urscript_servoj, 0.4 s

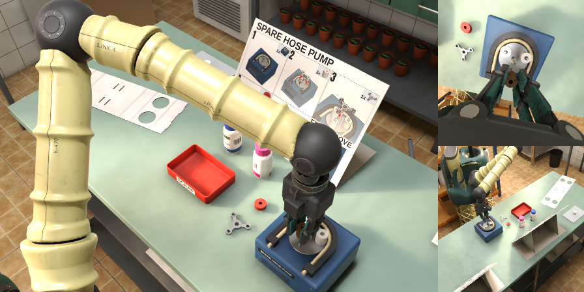R joints 134 8 -107 122 48 -74 -75, 141 -700 171, 0 0 -100, -83 -56 0, 20. Torso joints 455. Camera -319 -485 956, 67 -9 -74, -19 -98 -5
servoj([2.3444, 0.1358, -1.8726, 2.1337, 0.8342, -1.2989, -1.3049])
rq_move(210)
set_torso([0.455])

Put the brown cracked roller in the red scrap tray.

servoj([2.3257, 0.0947, -1.8743, 2.1337, 0.8290, -1.3335, -1.2750])
rq_move(218)
set_torso([0.456])
